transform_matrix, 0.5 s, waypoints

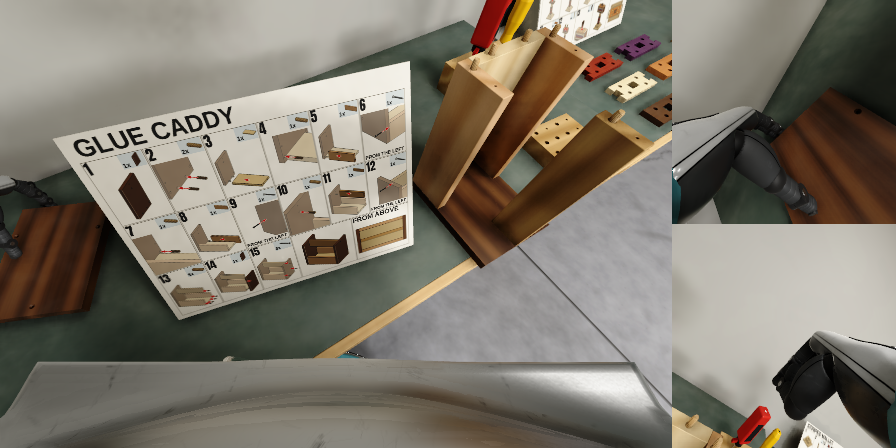R 581 -299 1182, 58 27 -77, 69 32 64, 0, tips 21 44 80, 18 46 124, 6 44 74. L 398 554 827, -19 -2 -98, -98 -11 19, 96, tips 15 12 123, 21 -98 126, 4 -107 126. Base. Head 0 62. Camera 150 0 1299, 47 0 -88, 0 -100 0
right matrix: -0.421 0.695 0.583 0.581 0.907 0.321 0.272 -0.299 0.001 0.643 -0.766 1.182; gripper: 0.000; thumb: 0.021 0.044 0.080; index: 0.018 0.046 0.124; middle: 0.006 0.044 0.074
left matrix: 0.115 -0.976 -0.186 0.398 -0.993 -0.114 -0.019 0.554 -0.002 0.187 -0.982 0.827; gripper: 0.096; thumb: 0.015 0.012 0.123; index: 0.021 -0.098 0.126; middle: 0.004 -0.107 0.126
base: 0.000 0.000 0.000
head: 0.000 1.084

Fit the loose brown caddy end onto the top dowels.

right matrix: -0.420 0.695 0.583 0.581 0.907 0.321 0.271 -0.299 0.001 0.643 -0.766 1.182; thumb: 0.021 0.045 0.080; index: 0.018 0.048 0.124
left matrix: 0.240 -0.953 -0.185 0.358 -0.971 -0.236 -0.044 0.557 -0.002 0.190 -0.982 0.828; index: 0.021 -0.094 0.127
